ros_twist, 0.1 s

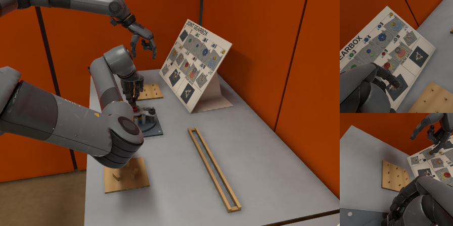R 514 147 72, -1 1 -100, 72 69 0, 14, tips 15 31 123, 25 60 124, 6 64 124, -14 43 56. L 659 321 164, 0 0 -100, -82 58 0, 45, tips 16 -4 124, 27 -88 125, 6 -44 75, -13 -41 67. Base. Camera 172 -708 559, 44 73 -52, 86 -51 0

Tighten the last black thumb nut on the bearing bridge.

right_twist: {linear: {x: 0.000, y: 0.000, z: 0.000}, angular: {x: -0.01, y: 0.04, z: -0.26}}
right_gripper: {position: 0.000}
right_thumb: {thumb_x: 0.000, thumb_y: 0.000, thumb_z: 0.000}
right_index: {index_x: 0.000, index_y: 0.000, index_z: 0.000}
right_middle: {middle_x: 0.000, middle_y: 0.000, middle_z: 0.000}
right_ring: {ring_x: 0.000, ring_y: 0.000, ring_z: 0.000}
left_twist: {linear: {x: 0.000, y: 0.000, z: 0.000}, angular: {x: 0.00, y: 0.00, z: 0.00}}
left_gripper: {position: 0.045}
left_thumb: {thumb_x: 0.000, thumb_y: 0.000, thumb_z: 0.000}
left_index: {index_x: 0.000, index_y: 0.000, index_z: 0.000}
left_middle: {middle_x: 0.000, middle_y: 0.000, middle_z: 0.000}
left_ring: {ring_x: 0.000, ring_y: 0.000, ring_z: 0.000}
cmd_vel: {linear: {x: 0.000, y: 0.000}, angular: {z: 0.00}}
